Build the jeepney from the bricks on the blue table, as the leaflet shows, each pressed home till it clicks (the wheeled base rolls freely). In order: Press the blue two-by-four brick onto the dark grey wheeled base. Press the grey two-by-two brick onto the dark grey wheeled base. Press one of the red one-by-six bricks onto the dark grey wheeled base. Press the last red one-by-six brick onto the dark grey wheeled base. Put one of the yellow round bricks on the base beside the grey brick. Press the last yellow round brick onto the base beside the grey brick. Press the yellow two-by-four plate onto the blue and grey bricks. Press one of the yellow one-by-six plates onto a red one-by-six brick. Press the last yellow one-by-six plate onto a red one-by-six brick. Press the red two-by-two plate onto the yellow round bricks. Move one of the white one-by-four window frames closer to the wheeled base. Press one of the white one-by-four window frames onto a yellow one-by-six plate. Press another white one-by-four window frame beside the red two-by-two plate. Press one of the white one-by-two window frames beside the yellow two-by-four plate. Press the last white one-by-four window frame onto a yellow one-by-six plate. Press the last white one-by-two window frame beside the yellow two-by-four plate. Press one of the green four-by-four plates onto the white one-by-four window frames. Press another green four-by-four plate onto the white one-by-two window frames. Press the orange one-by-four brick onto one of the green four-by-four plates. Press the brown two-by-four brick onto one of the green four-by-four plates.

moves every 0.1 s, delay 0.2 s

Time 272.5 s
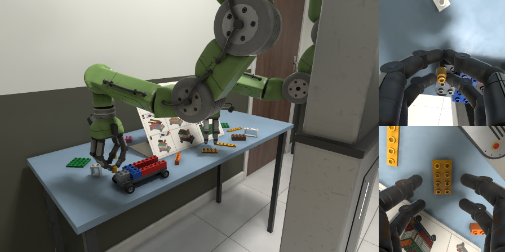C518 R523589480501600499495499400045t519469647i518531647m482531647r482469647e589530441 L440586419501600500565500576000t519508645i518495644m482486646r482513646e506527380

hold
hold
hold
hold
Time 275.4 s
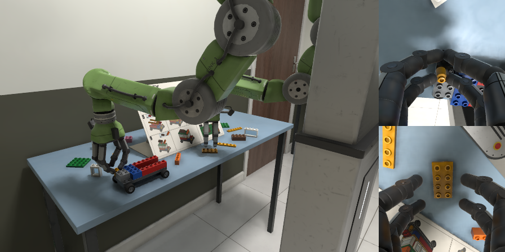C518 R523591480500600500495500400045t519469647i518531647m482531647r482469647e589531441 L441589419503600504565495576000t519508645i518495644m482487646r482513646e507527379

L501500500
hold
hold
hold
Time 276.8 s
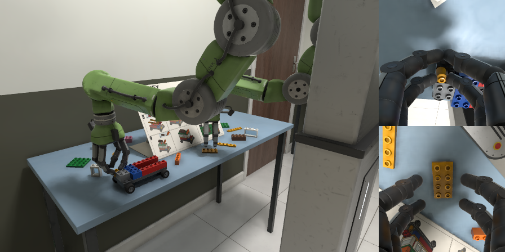C518 R523591480500600500495500400045t519469647i518531647m482531647r482469647e589531441 L441590419504600504565495576000t519508645i518495644m482487646r482513646e507527379

L501500499
L500499499
hold
Lt500501500i500499500m500506498r500493498
Lt500506501i500493502m500501499r500499499
Lt500508502i500489503m500497500r500503500
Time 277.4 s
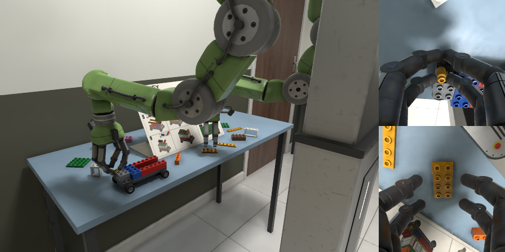C518 R523591480500600500495500400045t519469647i518531647m482531647r482469647e589531441 L441589419504600504565495576000t519508645i518494644m482487646r482514646e507527379

Lt500507501m500497500r500503500
Lt500504501m500497501r500503501
Lr500503501
Lm500499500
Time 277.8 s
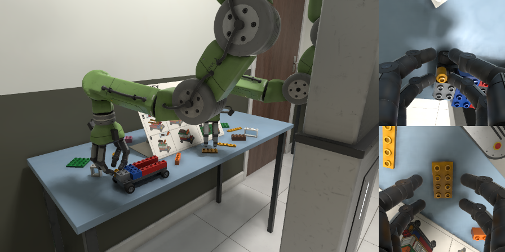C518 R523591480500600500495500400045t519469647i518531647m482531647r482469647e589531441 L441589419504600504565495576015t519516646i518484646m482484646r482516646e507527379

Li500499500r500502500
hold
hold
hold
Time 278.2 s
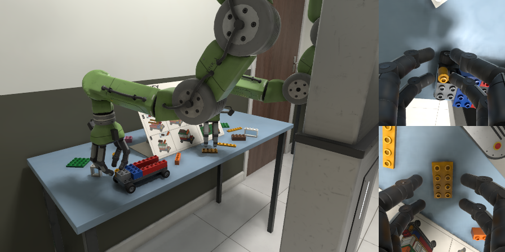C518 R523591480500600500495500400045t519469647i518531647m482531647r482469647e589531441 L441589419504600504565495576017t519517647i518483647m482483646r482518647e507527379

hold
Lr500499500
L501499500
L501498500
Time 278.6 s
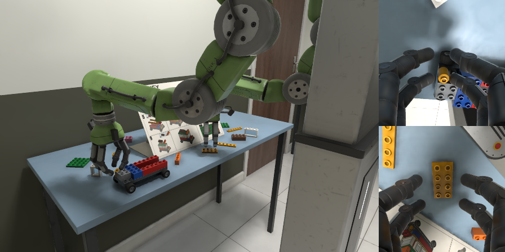C518 R523591480500600500495500400045t519469647i518531647m482531647r482469647e589531441 L441589419504600504565495576017t519517647i518483647m482483646r482518647e507527379

L500496499r500499500
L500494499
L501491499t500502500i500498500m500499500r500501500
L501488500499500501500
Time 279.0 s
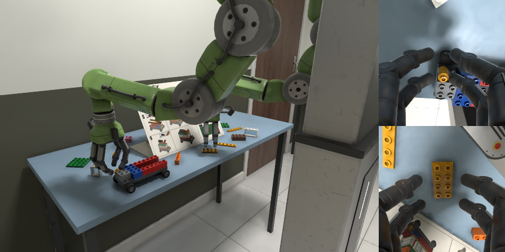C518 R523591480500600500495500400045t519469647i518531647m482531647r482469647e589531441 L441588419503600504565495576017t519517647i518483647m482483646r482517647e507527379

L501484501t500505500i500495500m500496500r500505500
L501480503498500501500r500504500
L500482510497501502500t500505500i500495500m500495500r500505500
L498488521498502502500
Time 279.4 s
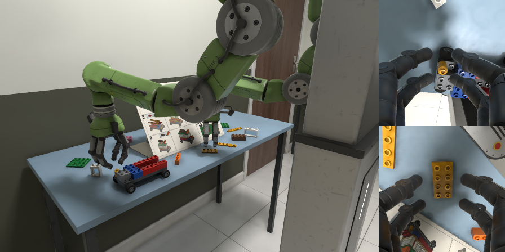C518 R523591480500600500495500400045t519469647i518531647m482531647r482469647e589531441 L441582419502600503565497576026t519521647i518479647m482480646r482520647e507526379

L497495529499503501500i500497500m500496500r500503500
L496500534500503500500t500501500m500498500
L495502536500503500500t500502500i500498500m500498500r500502500
L495503537500503500500
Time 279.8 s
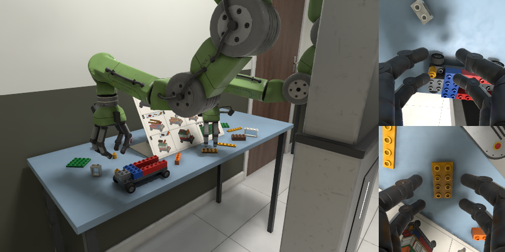C518 R523591480500600500495500400045t519469647i518531647m482531647r482469647e589531441 L440579430500600500568500574032t519524647i518476647m482476646r482524647e501524385

L496503537501504500500t500502500m500498500r500502500
L496504536501504500500i500499500
L495505533501503500500t500501500i500499500m500498500
L494507531501503501500i500499500r500501500
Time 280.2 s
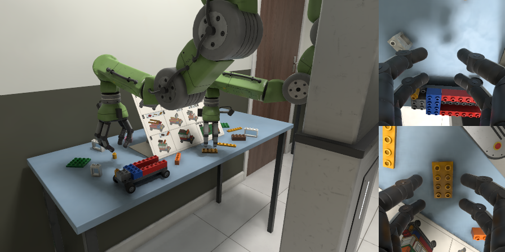C518 R523591480500600500495500400045t519469647i518531647m482531647r482469647e589531441 L437581446501600499571500570036t519526647i518474647m482474646r482526647e494522394

L493510525
L493513519
L493515513
L493515508
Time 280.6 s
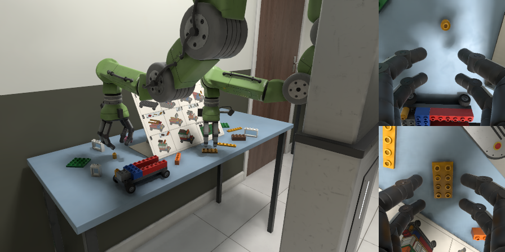C518 R523591480500600500495500400045t519469647i518531647m482531647r482469647e589531441 L434585457500600499573500568037t519527647i518474647m482473646r482527647e488520403

L494512505
L496508503
hold
L500500500
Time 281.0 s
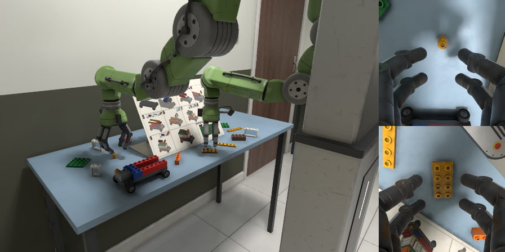C518 R523591480500600500495500400045t519469647i518531647m482531647r482469647e589531441 L432591461500600500573500568037t519527647i518474647m482473646r482527647e485519406

hold
hold
hold
L500501500500501500500
L500502500t500499500i500501500r500499500
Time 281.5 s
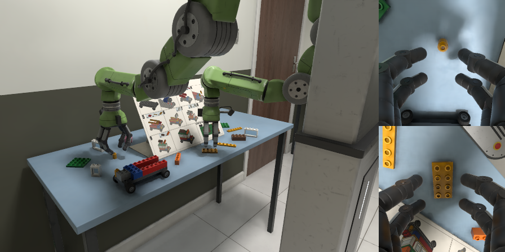C518 R523591480500600500495500400045t519469647i518531647m482531647r482469647e589531441 L432591461500600500573500568037t519527647i518474647m482473646r482527647e485519406

L501504499m500501500
L501506499t500498500i500502500m500502500r500498500
L501507499t500497499i500505499m500505499r500495499
L500507500t500498500i500502500m500502500r500498500
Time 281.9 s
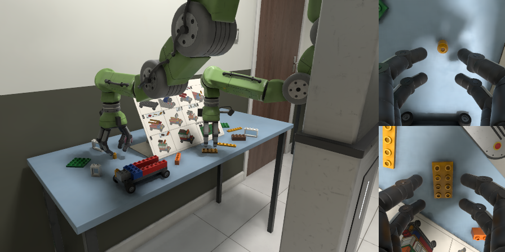C518 R523591480500600500495500400045t519469647i518531647m482531647r482469647e589531441 L432593461500600500574500568035t519526647i518474647m482474646r482526647e485519406

L500507500t500498499i500503499m500502499r500497499
L501506500t500495499i500507498m500507499r500493498
L501504500t500499500i500502500m500501500r500498500
L501503500t500497499i500505499m500505499r500495499
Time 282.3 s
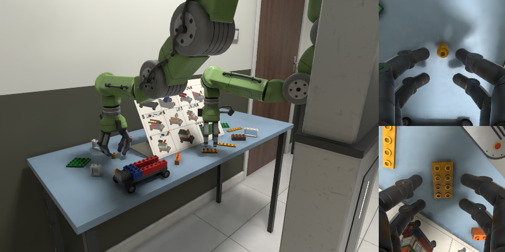C518 R523591480500600500495500400045t519469647i518531647m482531647r482469647e589531441 L431596461500600500574500568028t519522646i518478646m482477646r482522646e484519407

Lt500502501i500496501m500497501r500504501
hold
Li500496501m500497501r500504501
hold
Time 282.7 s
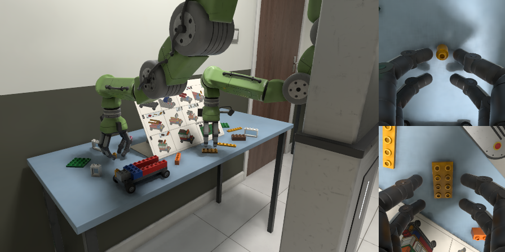C518 R523591480500600500495500400045t519469647i518531647m482531647r482469647e589531441 L432597461500600500574500568027t519522646i518479646m482478646r482521646e484520407

hold
Lt500496499i500505499m500505499r500495499
L501499499t500498500i500502500m500502500r500498500
Li500503499m500503499r500497499
Lt500495499i500507498m500507498r500493498
L501500499t500499500i500501500m500501500r500499500
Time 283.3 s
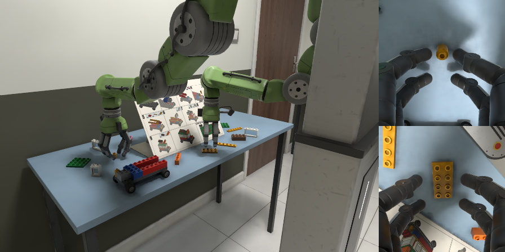C518 R523591480500600500495500400045t519469647i518531647m482531647r482469647e589531441 L432597461500600500574500568024t519520646i518480646m482480646r482520646e484520407

Lt500496499i500505499m500505499r500495499
Lt500498501i500500502m500500502r500500502
L501499499t500497500i500502501m500502501r500498501
Lt500497501i500502501m500502501r500498501
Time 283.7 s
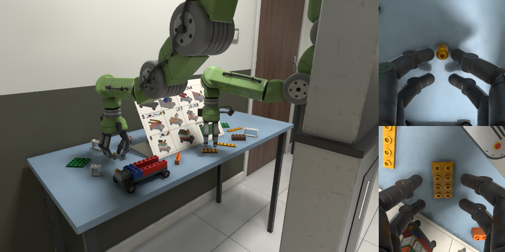C518 R523591480500600500495500400045t519469647i518531647m482531647r482469647e589531441 L432597461500600500574500568016t519517646i518484645m482484645r482516645e485520407

Lt500496500i500504500m500504500r500496500
Lt500496500i500504500m500504500r500496500
Lt500499499i500503499m500502499r500498499
Lt500496498i500508497m500506498r500494498
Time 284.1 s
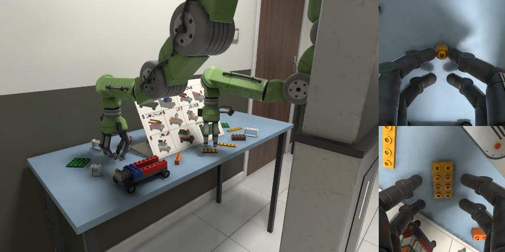C518 R523591480500600500495500400045t519469647i518531647m482531647r482469647e589531441 L432597461500600500574500568012t519514647i518485647m482487646r482513646e485520406

Lt500494497i500510496m500507497r500493497
hold
Lt500492497m500505498r500495498
Li500509497
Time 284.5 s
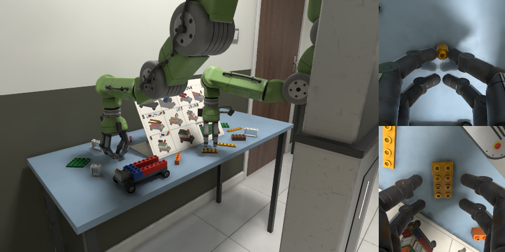C518 R523591480500600500495500400045t519469647i518531647m482531647r482469647e589531441 L432597461500600500574500568011t519514646i518487646m482493644r482507644e485520406

Lt500493498
hold
hold
hold
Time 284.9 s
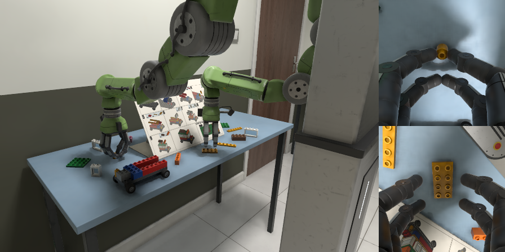C518 R523591480500600500495500400045t519469647i518531647m482531647r482469647e589531441 L432597461500600500574500568011t519513646i518486646m482493644r482507644e485520406

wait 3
L501498499
L501496499
L500494500
L500493500
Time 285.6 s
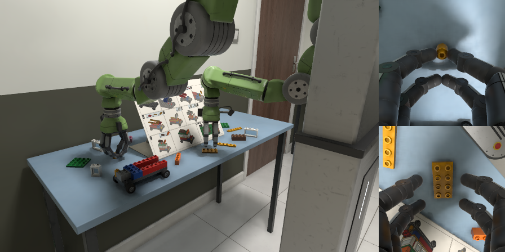C518 R523591480500600500495500400045t519469647i518531647m482531647r482469647e589531441 L432597461500600500574500568011t519513646i518486646m482493644r482507644e485520406

L500493500
L501493500
L501493500
L501494499
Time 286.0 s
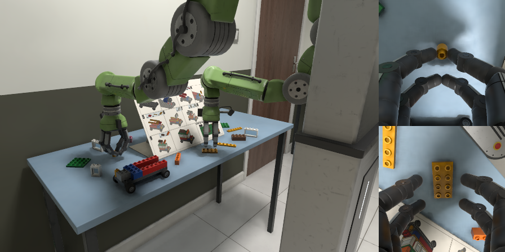C518 R523591480500600500495500400045t519469647i518531647m482531647r482469647e589531441 L432594461500600500574500568011t519513646i518486646m482493644r482507644e485519406

L501495499
L501496499
L500497499
L500498499
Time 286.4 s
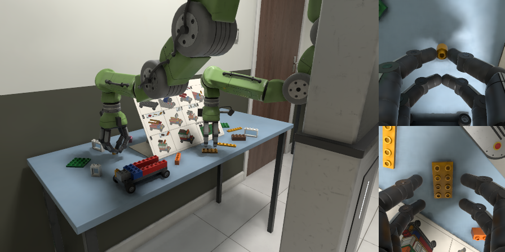C518 R523591480500600500495500400045t519469647i518531647m482531647r482469647e589531441 L432592461500600500574500568011t519513646i518486646m482493644r482507644e485519406

hold
hold
L502497499
L502493497
L503489495
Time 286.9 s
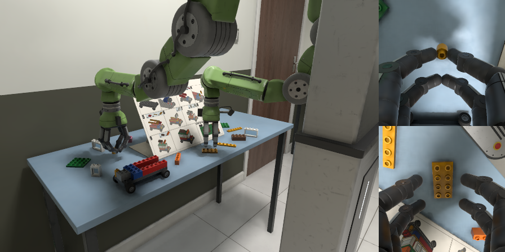C518 R523591480500600500495500400045t519469647i518531647m482531647r482469647e589531441 L432592461500600500574500568011t519513646i518486646m482493644r482507644e485519406

L504485494
L506482491
L506480490
L508481486500501499500
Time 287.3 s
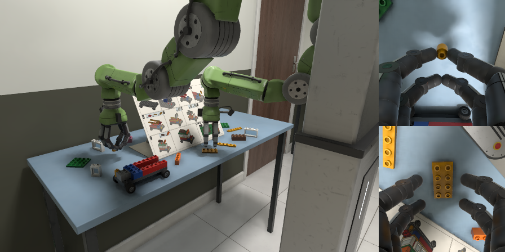C518 R523591480500600500495500400045t519469647i518531647m482531647r482469647e589531441 L433587459500600500574500568011t519513646i518486646m482493644r482507644e488520403

L509483481
L511488475499501500500
L513493470499502500500
L514497468i500510496
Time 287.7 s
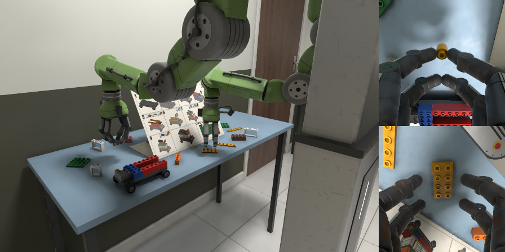C518 R523591480500600499495499400045t519469647i518531647m482531647r482469647e589531441 L436579452500600501574499567010t519513646i518486646m482493644r482507644e492521397

L514499467499502499500
L514500466499502500500
L513501466500502500500
L514500467500502500500
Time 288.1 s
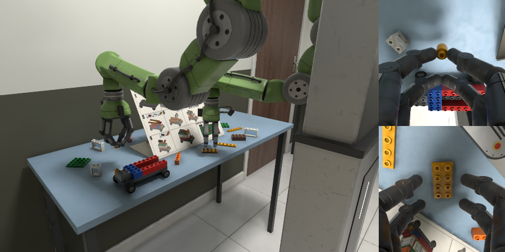C518 R523591480500600499495500400045t519469647i518531647m482531647r482469647e589531441 L442578439500600500576500564010t519513646i518486646m482493644r482507644e501523387

Re500499500 L514500467499502499500e520505481
L514500467499502499500
L514500467499502500500
L514499467499502500500
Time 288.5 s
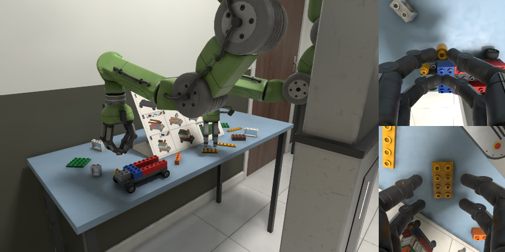C518 R523591480500600500495500400045t519469647i518531647m482531647r482469647e589530441 L447578425500600501578499562010t519513646i518486646m482493644r482507644e510525378

L514499467499502500500
L514500467499502500500
L513501469499502500500
L510506475
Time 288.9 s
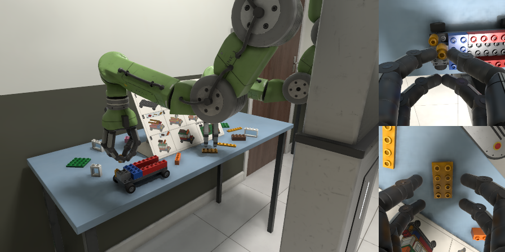C518 R523591480500600500495500400045t519469647i518531647m482531647r482469647e589530441 L453578411500600501580500560010t519513646i518486646m482493644r482507644e520525372

L507511484
L503512492500501500500
L501511497
L500510500
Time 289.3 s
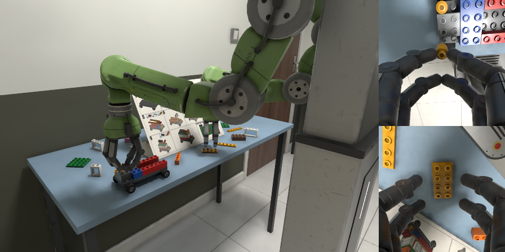C518 R523591480500600500495500400045t519469647i518531647m482531647r482469647e589530441 L456581402500600500581500559010t519513646i518486646m482493644r482507644e526525369

L500508500
L501506500
L501504500
hold
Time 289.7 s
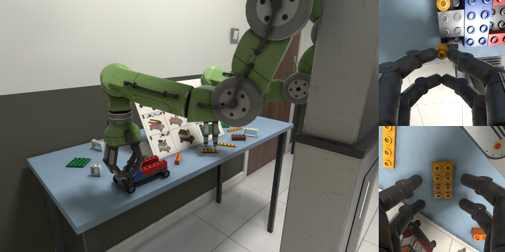C518 R523591480500600500495500400045t519469647i518531647m482531647r482469647e589530441 L456585401500600500581500558010t519513646i518486646m482493644r482507644e526525369

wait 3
L501500500
L501501501
L501502502
L501502502
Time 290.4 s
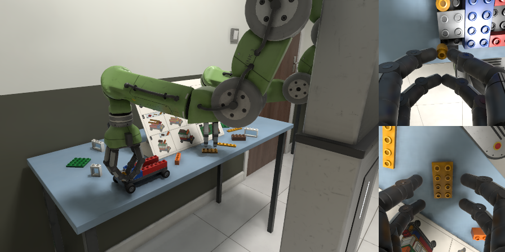C518 R523591480500600500495500400045t519469647i518531647m482531647r482469647e589530441 L456586402500600500581500558010t519513646i518486646m482493644r482507644e526526369

L500502502
L500502502
L501501502
L501500502
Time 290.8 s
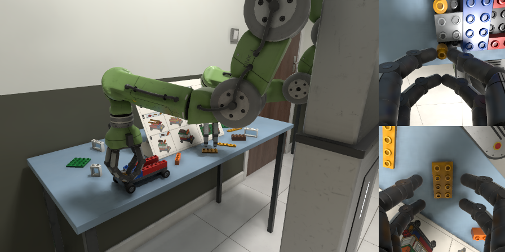C518 R523591480500600500495500400045t519469647i518531647m482531647r482469647e589530441 L456587403500600500581500558010t519513646i518486646m482493644r482507644e525526369

hold
hold
L500500500
hold
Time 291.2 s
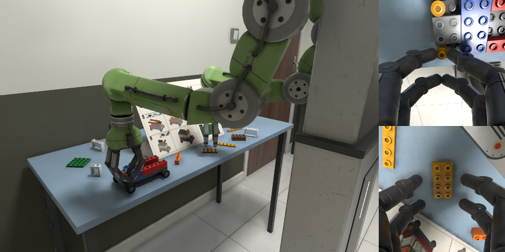C518 R523591480500600500495500400045t519469647i518531647m482531647r482469647e589530441 L456588403500600500581500558010t519513646i518486646m482493644r482507644e525526369

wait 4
L501500501
hold
L500501500499499499500
hold
L500501500500500500500
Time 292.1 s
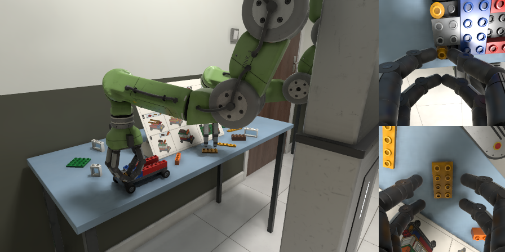C518 R523591480500600500495500400045t519469647i518531647m482531647r482469647e589530441 L456588404501600500581500558010t519513646i518486646m482493644r482507644e525526370

hold
L501501499
hold
hold
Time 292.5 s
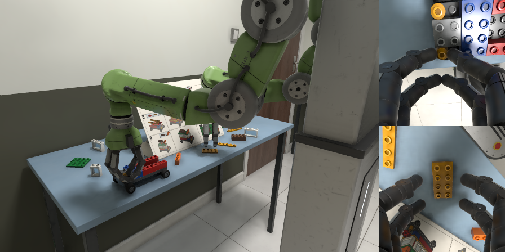C518 R523591480500600500495500400045t519469647i518531647m482531647r482469647e589530441 L456588404501600500581500558010t519513646i518487646m482493644r482507644e525526370

hold
L501501500
L501502500
L501503499
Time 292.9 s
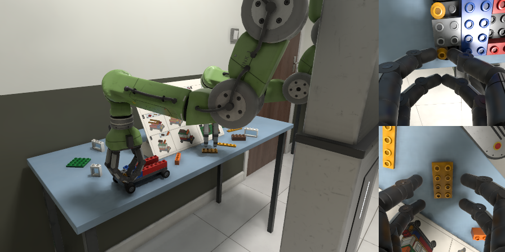C518 R523591480500600500495500400045t519469647i518531647m482531647r482469647e589530441 L456588404501600500581500558010t519513646i518487646m482493644r482507644e525526370

L502503499
hold
L501502499
hold
